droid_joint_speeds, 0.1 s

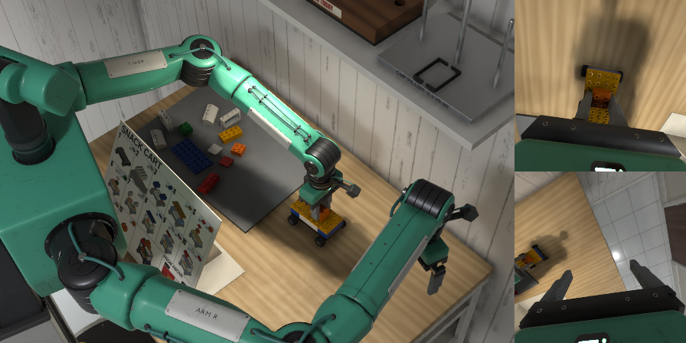R joints 96 55 -93 83 -87 92 -152, 655 -413 321, 0 0 -100, 0 -100 0, 110. L joints 81 3 -108 66 89 -69 -6, 635 -54 81, 0 0 -100, -95 -33 1, 31. Torso joints 729. Base. Camera 116 -1002 1580, 22 59 -78, 90 -42 -6

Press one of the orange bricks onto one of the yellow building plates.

[0.00, 0.00, 0.00, -0.01, 0.00, 0.00, 0.00, 0.00, -0.02, 0.00, 0.00, -0.01, -0.01, 0.01, -0.01, 1.00, -0.001, 0.000, 0.000, 0.00]
